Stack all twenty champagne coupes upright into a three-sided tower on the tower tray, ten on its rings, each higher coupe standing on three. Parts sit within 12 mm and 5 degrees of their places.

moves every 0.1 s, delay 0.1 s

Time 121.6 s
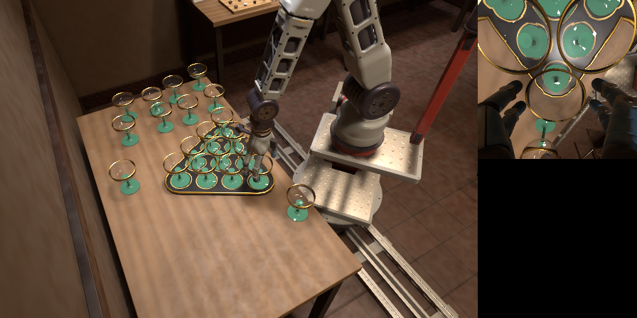C548 R513701427500600500553500585103t518440647i518560647m482560647r482440647e549551436

R500490500
R500479500
R502471498500498500500
R503469495500496500500
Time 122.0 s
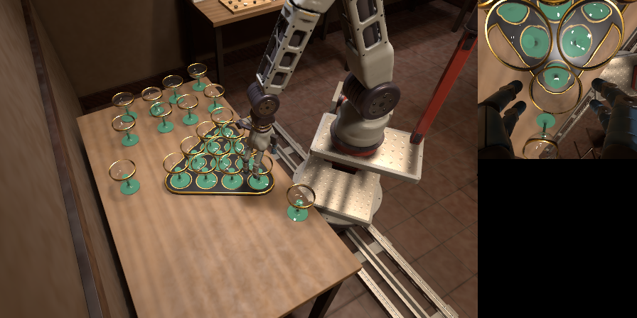C548 R514695427500600500552500585103t518440647i518560647m482560647r482440647e554549437

R506472490500491500500
R509478484500486500500
R512485481500483500500
R513489481500482500500
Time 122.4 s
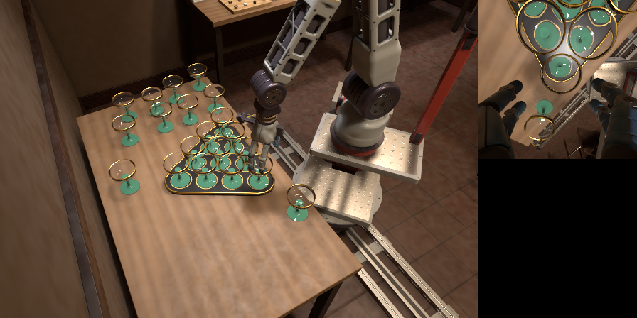C548 R517684420499600500535500594103t518440647i518560647m482560647r482440647e569544439

R513491480500481499500
R512491480499481499500
R513492480499482500500
R515492481500482500500
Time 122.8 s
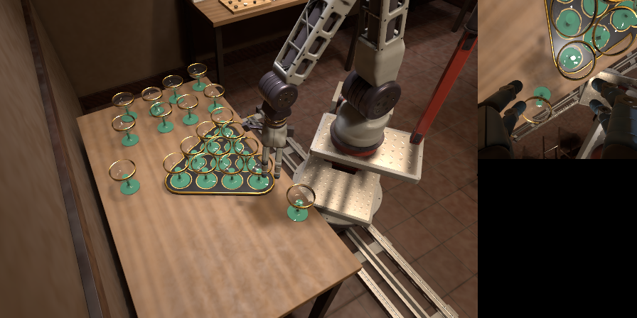C548 R523680412500600500508500600103t518440647i518560647m482560647r482440647e575543438

R516494482500481500500
R517495483500481499500
R518496483499482499500
R519497483499482500500
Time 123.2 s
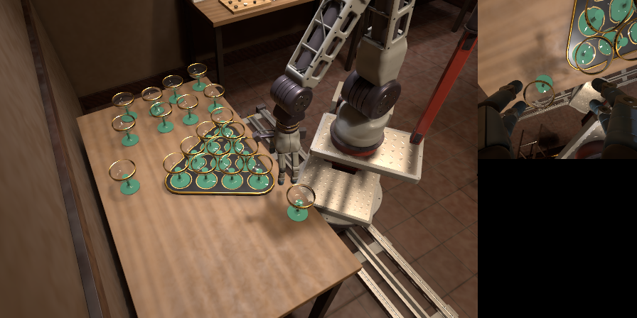C548 R530677404500600500481500598103t518440647i518560647m482560647r482440647e580542438

R521498484500482500500
R521498485500482500500
R519498486500483499500
R516499488499486499500
